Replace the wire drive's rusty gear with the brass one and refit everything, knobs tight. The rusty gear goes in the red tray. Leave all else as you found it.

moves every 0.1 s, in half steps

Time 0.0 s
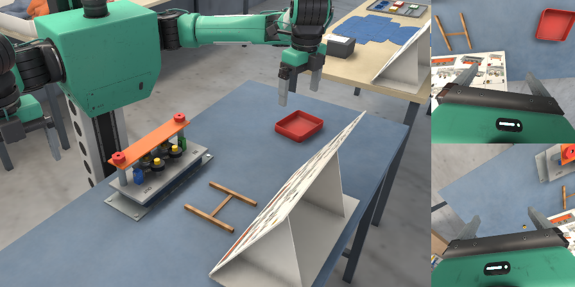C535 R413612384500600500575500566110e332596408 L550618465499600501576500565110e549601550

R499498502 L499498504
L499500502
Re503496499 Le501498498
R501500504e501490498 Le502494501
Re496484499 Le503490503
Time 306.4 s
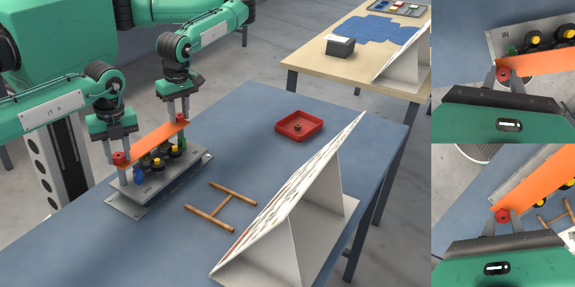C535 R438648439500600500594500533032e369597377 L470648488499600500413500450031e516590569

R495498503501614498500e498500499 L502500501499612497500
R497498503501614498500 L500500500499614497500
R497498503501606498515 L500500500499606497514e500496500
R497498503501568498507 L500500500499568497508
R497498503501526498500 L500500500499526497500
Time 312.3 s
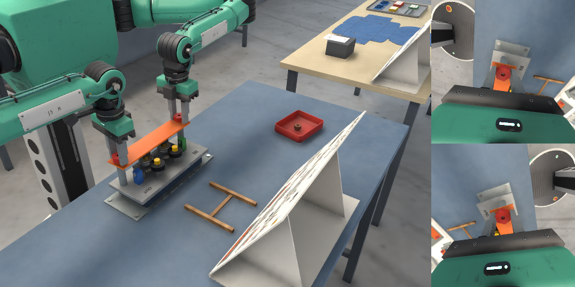C535 R438648439500600500433499574032e370596377 L470648488499600500580501440031e516589569

R496498501499610497500 L501500503499610496500
R496498501499610497500 L501498503499610496500
R496498501500610500500 L501498503499610496500
R496498501500610500500e500500500 L501498503499608497500e499498497
R496498501500610500500 L501500503499608497500
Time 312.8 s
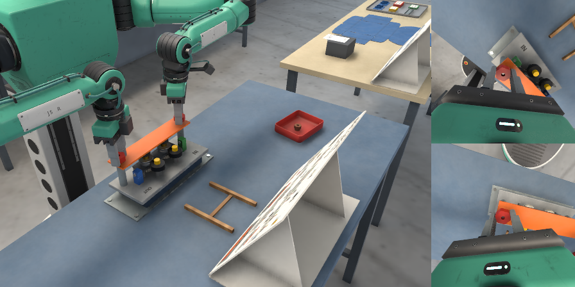C535 R438648439500600500526500596032e369597377 L470648488499600501493501400031e516590569

R496498501500608500500 L501500503499610497500
R496498501500608500500e500502500 L501500503499610497500
R496498501501608498500 L502500501499608497500
R496498501501600498500 L502500501499598497500
R497498501501586498500e500500500 L502498501499586497500e500500500
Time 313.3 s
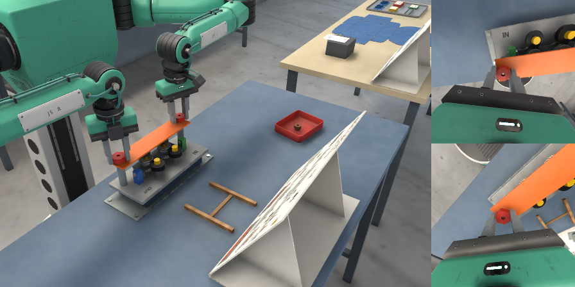C535 R438648439500600500593500536032e369597377 L470648488499600501416500446031e516591569

R497498501500562500500 L502498501499564497500
R497498501500542500500 L500498500498544499500
R497498501500532500500 L499498502500534500500
R497498501500528500500 L499498502501530498500
R497498501500520500500 L499498502501520498500
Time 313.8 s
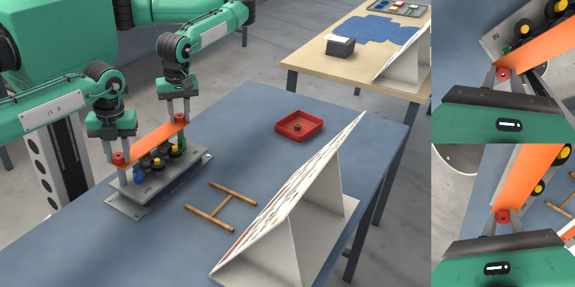C535 R438648439500600500600500505031e369597377 L471648487500600500403500477032e516591569

hold
hold
R497498501500504500515 L499500504500504500514
R497498501500504500511 L499500504500504500510
hold
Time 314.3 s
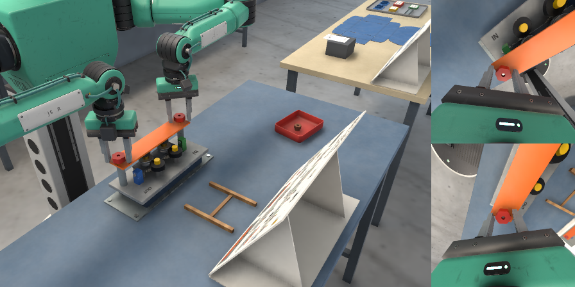C535 R437648439500600500600500502042e369597377 L471649488500600500402500480042e516591569

L499498502
R497496501 L499494502
R497482501 L499482502
R497464501500500500540 L499464504500500500540
R492434493500498500540 L504434512500500500540e498460512
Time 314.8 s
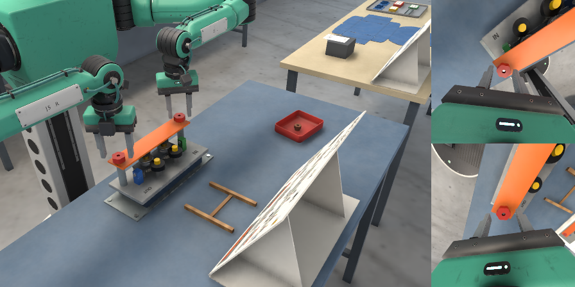C535 R437643439500600500600500501067e369595377 L471644488500600500402500480054e516589569

R484414480500498500540 L513414523500500500540
R465418454500500500532e442458489 L528418547498500499540
R452440435 L542440569500498500527
R456464443 L540464564
R471482461 L526482542
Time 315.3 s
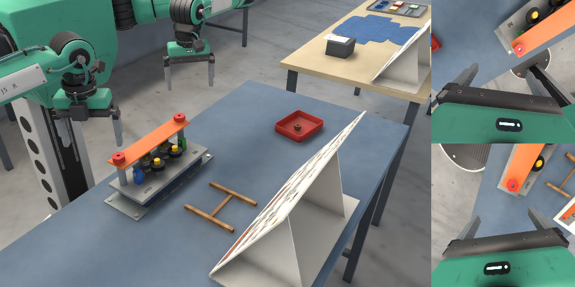C535 R428627427500600500600500502110e354588374 L479628501500600499402500480110e515581586

R487492481 L515492520
R496498492
hold
hold
hold
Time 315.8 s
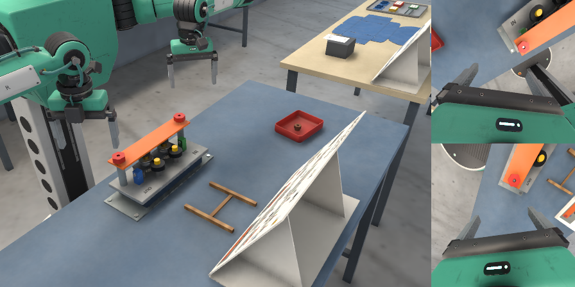C535 R427627425500600500600500502110e351588374 L481627502500600500402500480110e515581589

hold
hold
hold
hold
hold
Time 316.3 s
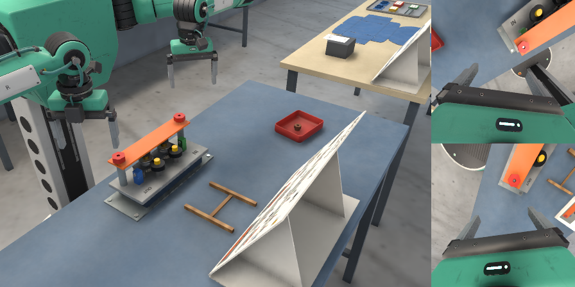C535 R428627425500600500600500502110e351588374 L481627502500600500402500480110e515581588

hold
hold
hold
hold
hold
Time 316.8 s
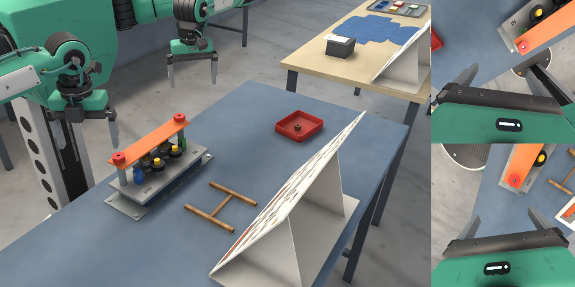C535 R428627425500600500600500502110e351588374 L481627502500600500402500480110e515581588

done
